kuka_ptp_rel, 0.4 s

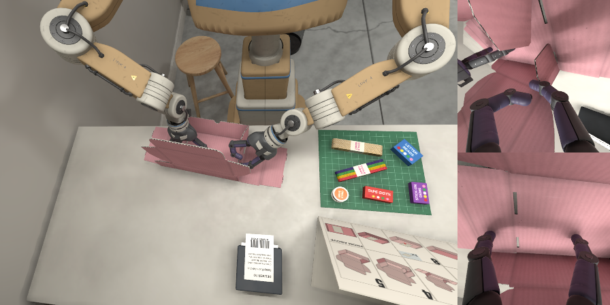R joints 86 30 -124 102 -51 -25 75, 398 -251 816, 25 -3 -97, 11 99 0, 126, tips 0 -75 146, 0 74 147. L joints 66 12 -101 78 -16 -11 28, 451 -79 873, 31 -72 -63, 48 69 -55, 0, tips 0 0 146, 0 -11 108. Torso joints 553. Base. Camera 659 20 1573, -33 -16 -93, -8 99 -15

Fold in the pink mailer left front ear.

R: GRIP(117.4)
R: SET_thumb({thumb_x 0.0, thumb_y -1.6, thumb_z -0.6})
L: PTP_REL {A1 0.69, A2 -0.32, A3 0.44, A4 -0.96, A5 -0.79, A6 0.91, A7 0.33}
L: GRIP(2.1)
